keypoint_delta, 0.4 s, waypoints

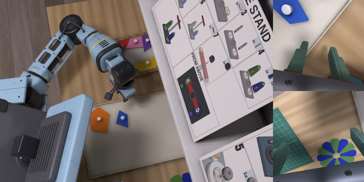R 7 1113 111, 0 100 0, -1 0 100, 110. L 16 1330 582, 0 100 0, -61 0 80, 37. Base. Camera 1399, 5 91 41, 100 -6 0

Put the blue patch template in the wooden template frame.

R500500500 L502502433528501510473501487
